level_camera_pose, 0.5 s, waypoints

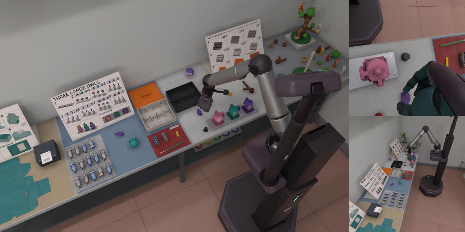R 143 1404 1075, 17 85 51, -34 53 -77, 9, tips 15 30 125, 15 64 125, 7 44 74, -10 40 66, -21 39 59. Base. Camera 1526, -4 81 58, 100 5 0
R536851519517585551466553423009t500500500i500500500m500500500r500500500l500500500 B500500500

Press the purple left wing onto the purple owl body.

R527858522471581552424514436010
